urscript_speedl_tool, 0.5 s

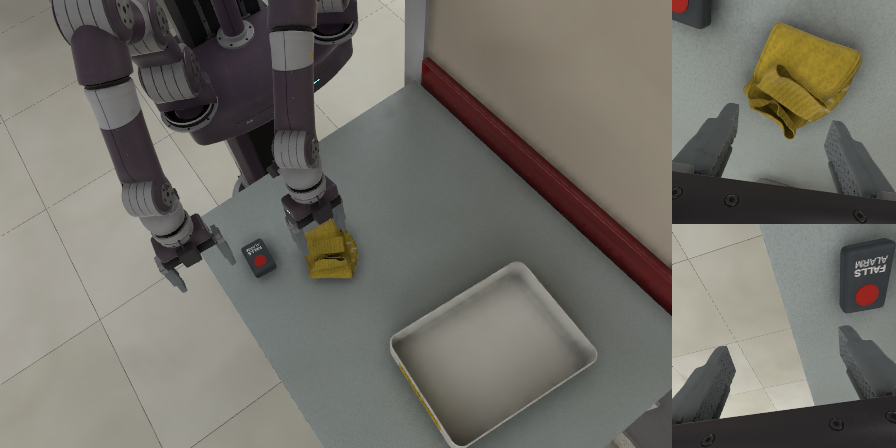R -355 912 381, 11 98 -19, 87 0 50, 94. L -131 921 449, 6 97 -25, 80 10 59, 78. Base. Camera 1015, -10 89 45, 99 11 0

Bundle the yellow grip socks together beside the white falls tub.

speedl(in_tool([0.000, 0.000, 0.000, 0.00, 0.00, 0.00]), a=5) # right
rq_move(0) # right
speedl(in_tool([0.007, 0.001, -0.005, 0.04, -0.05, 0.67]), a=5) # left
rq_move(8) # left
set_base([0.000, 0.000, 0.000])
